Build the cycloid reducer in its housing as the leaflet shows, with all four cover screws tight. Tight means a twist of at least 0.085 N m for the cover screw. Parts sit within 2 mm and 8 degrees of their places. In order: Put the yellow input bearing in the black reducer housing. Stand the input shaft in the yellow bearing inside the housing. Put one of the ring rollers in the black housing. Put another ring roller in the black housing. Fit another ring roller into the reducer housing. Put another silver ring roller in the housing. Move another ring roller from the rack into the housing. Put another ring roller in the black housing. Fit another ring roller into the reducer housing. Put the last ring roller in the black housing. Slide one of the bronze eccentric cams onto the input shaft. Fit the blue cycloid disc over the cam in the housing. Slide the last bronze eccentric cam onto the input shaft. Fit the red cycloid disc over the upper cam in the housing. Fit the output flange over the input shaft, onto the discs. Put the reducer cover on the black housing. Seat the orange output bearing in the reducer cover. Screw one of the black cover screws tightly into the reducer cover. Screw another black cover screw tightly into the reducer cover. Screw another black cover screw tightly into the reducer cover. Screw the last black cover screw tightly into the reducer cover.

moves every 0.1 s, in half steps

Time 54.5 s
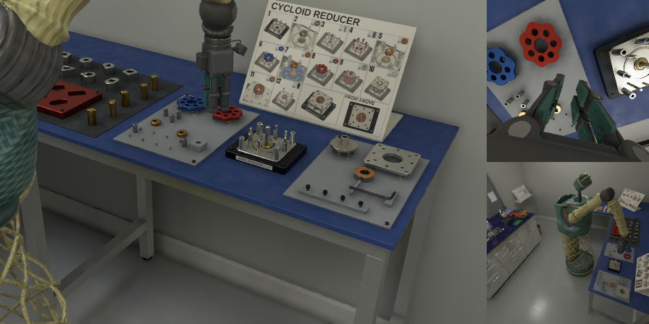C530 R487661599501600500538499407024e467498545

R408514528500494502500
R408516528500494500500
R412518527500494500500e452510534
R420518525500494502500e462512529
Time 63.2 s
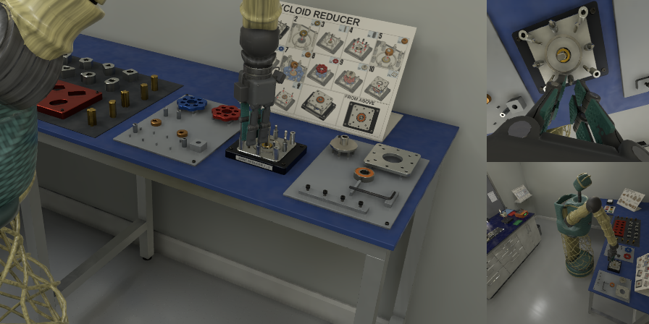C530 R512664562500600500545500411018e501499509

Re538518458
Re539520456
Re539524454
R497494503500502500506e531518458
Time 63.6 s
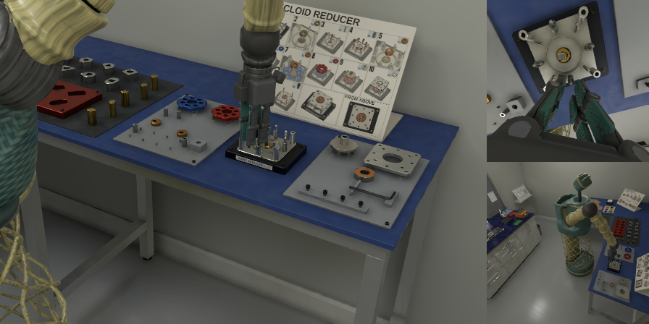C530 R512664562500600500545500411018e509504499

R487480505e510500473
R470472513
R447480527500502500500
R429496537e464484556
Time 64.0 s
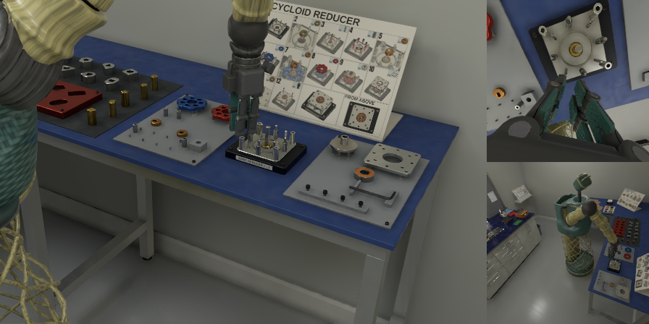C530 R503659566500600500544500410020e508501499

R419506539500502500500e457486570
R414510538500504500500e452488577
R411510539
R409510540500502502500
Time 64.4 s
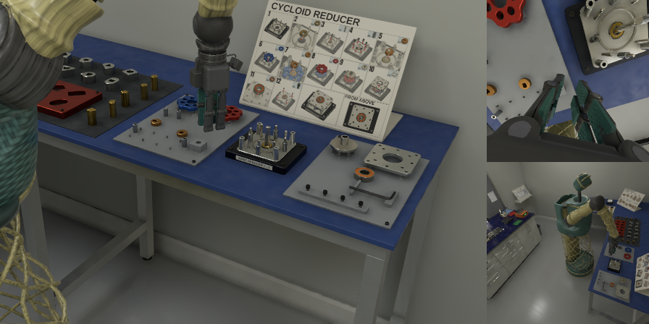C530 R487661574501600499542499409024e496499517

R411508539500502502500
R411508541e438496568
R409508540500502500500e437498566
R407508542500504500500e435500564
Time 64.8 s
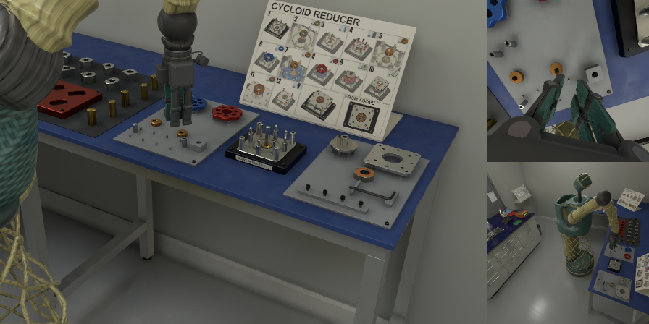C530 R464664583501600499540499408024e481498533

R411508541e438502560
R417508540502502501500e440504553
R424510536502502501500e444508550
R435516529500504502500
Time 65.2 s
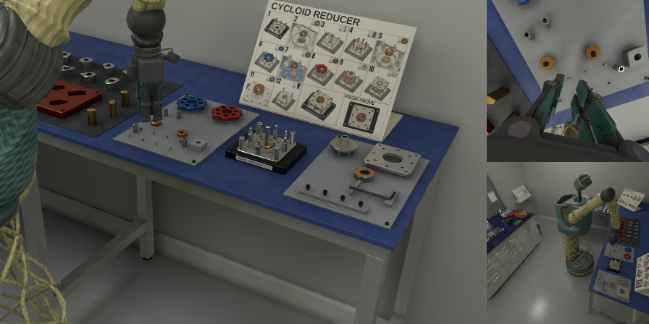C530 R447666592500600500538500408024e467498545

R452522523
R473522517500502500500
R489512507
hold
